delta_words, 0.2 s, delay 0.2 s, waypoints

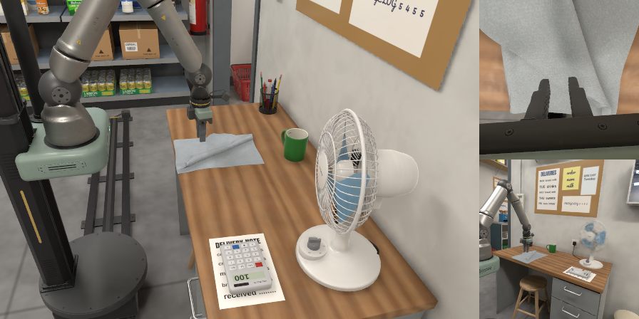R -110 642 1108, -1 100 -1, 37 0 -93, 23. Base. Camera 709, 2 55 83, 100 -4 0

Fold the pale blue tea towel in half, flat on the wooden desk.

R right 37 up 4 away 86 ccw 6 open 4 B500500500
